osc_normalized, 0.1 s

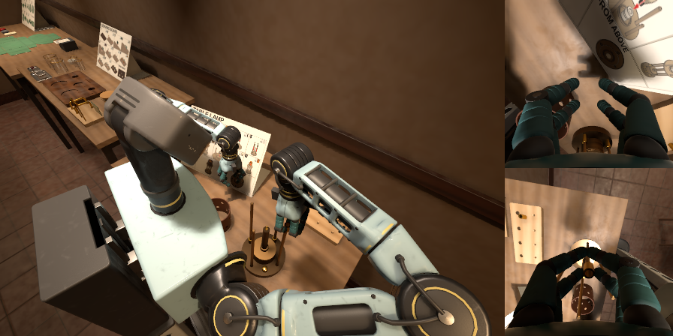R 301 -133 308, 5 -17 -98, -93 -37 2, 0, tips 19 -9 129, 19 4 128, -19 14 131, -19 -14 131. L 337 240 121, 0 0 -100, 97 -23 0, 25, tips 18 21 131, 19 -21 131, -19 -21 131, -19 21 131. Base. Camera 22 -312 857, 42 55 -72, 81 -59 2

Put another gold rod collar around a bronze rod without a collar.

[-0.001, 0.000, -0.013, 0.000, 0.000, 0.000, 1.00, 0.000, 0.000, 0.000, 0.000, 0.000, 0.000, 0.000, 0.000, 0.000, 0.000, 0.000, 0.000, 0.000, 0.000, 0.000, 0.000, 0.000, 0.000, 0.54, 0.000, 0.000, 0.000, 0.000, 0.000, 0.000, 0.000, 0.000, 0.000, 0.000, 0.000, 0.000, 0.000, 0.000, 0.000]
